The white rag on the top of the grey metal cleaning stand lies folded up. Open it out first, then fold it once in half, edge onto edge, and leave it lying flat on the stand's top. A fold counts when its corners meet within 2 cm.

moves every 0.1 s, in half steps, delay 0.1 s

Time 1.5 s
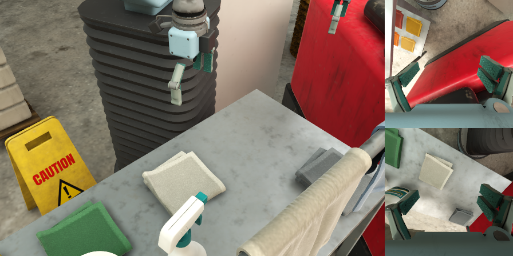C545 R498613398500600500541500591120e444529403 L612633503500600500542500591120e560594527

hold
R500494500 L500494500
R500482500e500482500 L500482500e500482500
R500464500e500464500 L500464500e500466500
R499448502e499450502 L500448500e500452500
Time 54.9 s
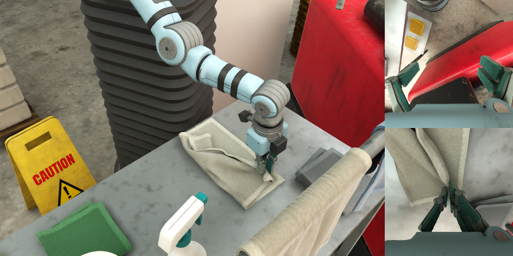C545 R543668386508599506580490559004e492600419 L612614503500600500542500591120e560575527

R513512490500502497500
R512510492
R505504497498502499500
hold
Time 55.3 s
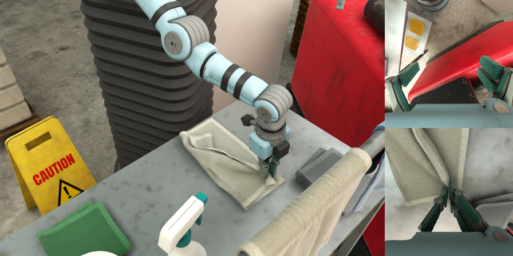C545 R545670384509599506581489558004e495596418 L612614503500600500542500591120e560575528

hold
hold
R506502505498500499521
R515502510498500496525
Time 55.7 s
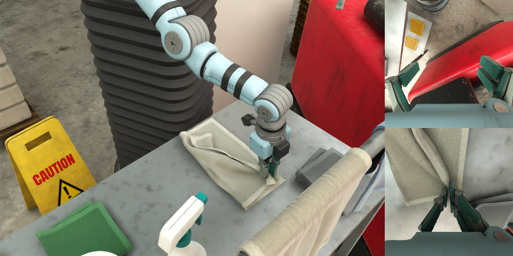C545 R546670385510599505581489558014e495597419 L612614503500600500542500591120e560575527

R527488517498500496500
R531468522497500497516
R504448527498502499500
R466442529500502500503
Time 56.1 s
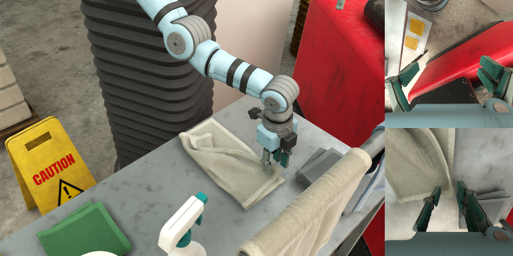C545 R550664389511599503581489558037e494600422 L612614503500600500542500591120e560574527

R427458533502502501500
R402484539503502503500
R388496543505502504500
R388498543506502505503
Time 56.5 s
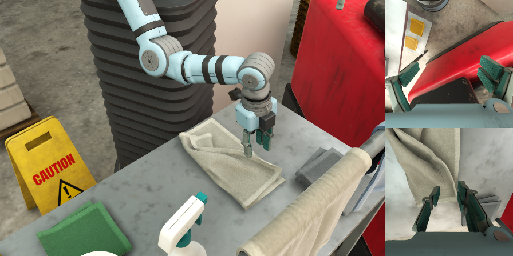C545 R530658398512599503582489556041e475614424 L612614503500600500542500591120e560574527

R391498543506504505500
R394498542
R391498543505502504500
R396498539505502504500
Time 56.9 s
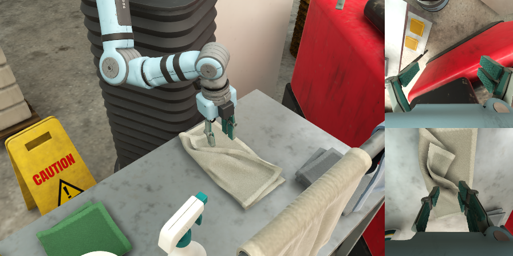C545 R508657406511599503583489554042e450617422 L612614504500600500542500591120e560574528

R430498526505502504500
R471500510505500504503
R496500502503500505503
hold
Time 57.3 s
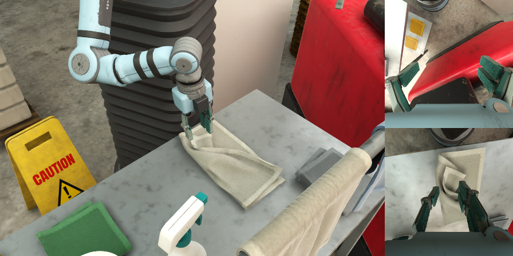C545 R502657409509599505584489553045e440615420 L612614503500600500542500591120e560575528

R502500501502500501500
hold
hold
hold
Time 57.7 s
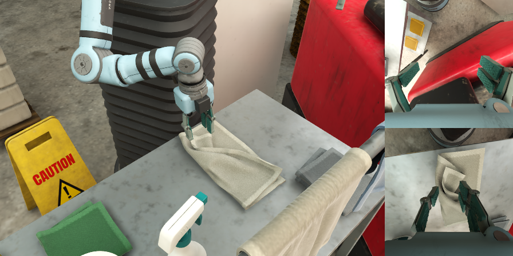C545 R502657409509599506584489553045e440615420 L612614503500600500542500591120e560575527

hold
R500512497495472503492
R501522496491446505485
R502528494490432510500
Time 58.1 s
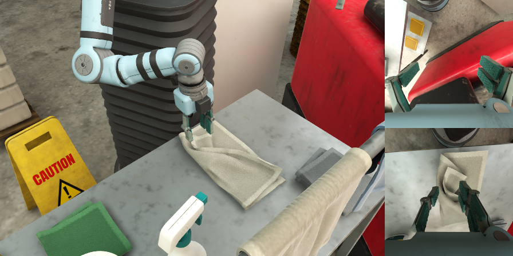C545 R502660408506600504569494572030e442616422 L612614503500600500542500591120e560575527

R501528493490432510493
R499530494492448507500
R500532497496466505500
R500534500497484503500
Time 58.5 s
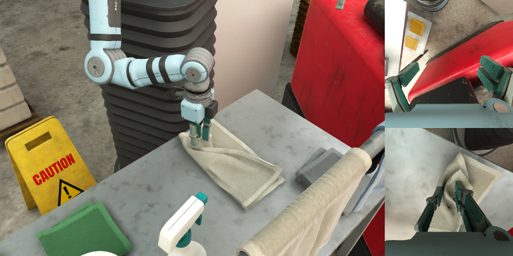C545 R502665407500600501544499590028e447620427 L612614503500600500542500591120e560575527

R500534500
R500520500498502499500
R500506500498504499491
R500500500498502499500
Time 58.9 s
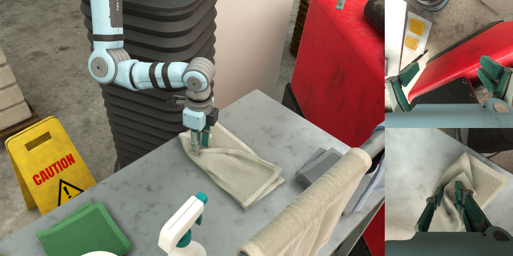C545 R502670407500600500542500591026e447621429 L612614503500600500542500591120e560575527

R497500497500498500490
R495500496500500500491
R497500495500502500492
R498500496500500500495
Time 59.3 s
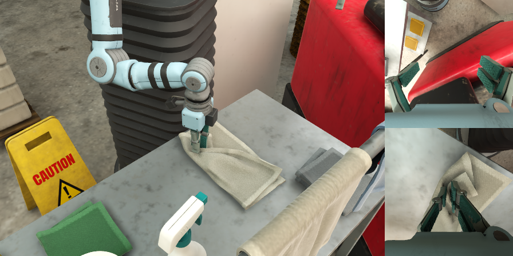C545 R502670406500600500542500591004e447620428 L612614503500600500542500591120e560575527

hold
R500498497
R501498498500502500500
R501500498500500500500
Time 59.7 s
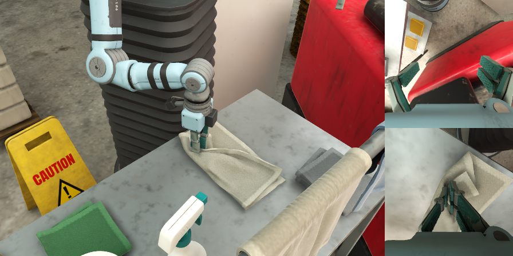C545 R502670406500600500542500591003e447620428 L612614503500600500542500591120e560575527

R503496500
R503470503500498500500
R503448505
R502458504
